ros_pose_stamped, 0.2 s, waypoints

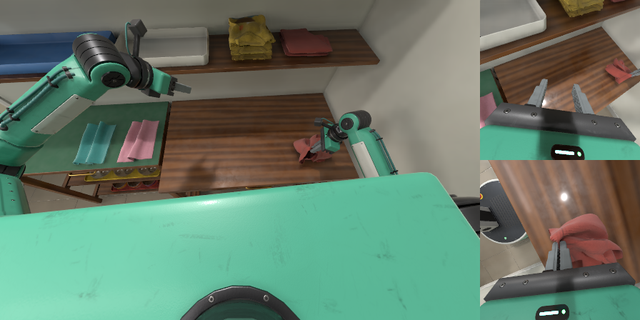R 446 -379 898, 7 25 -97, 96 -29 0, 3. L 567 133 1181, 54 -45 -72, -64 -77 1, 49. Base. Camera 117 -7 1526, 44 -5 -89, -11 -99 0
right_pose: {position: {x: 0.4458, y: -0.3792, z: 0.8979}, orientation: {x: -0.795, y: -0.592, z: -0.106, w: 0.080}}
right_gripper: {position: 0.0028}
left_pose: {position: {x: 0.5670, y: 0.1331, z: 1.1805}, orientation: {x: 0.872, y: -0.311, z: 0.354, w: 0.131}}
left_gripper: {position: 0.0486}
base: {forward: 0.0000, left: 0.0000, turn_left: 0.000}

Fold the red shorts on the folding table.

right_pose: {position: {x: 0.4614, y: -0.3419, z: 0.9518}, orientation: {x: -0.769, y: -0.609, z: -0.151, w: 0.123}}
right_gripper: {position: 0.0016}
left_pose: {position: {x: 0.5585, y: 0.1385, z: 1.1752}, orientation: {x: 0.828, y: -0.399, z: 0.352, w: 0.178}}
left_gripper: {position: 0.0526}
base: {forward: -0.0001, left: 0.0002, turn_left: 0.000}
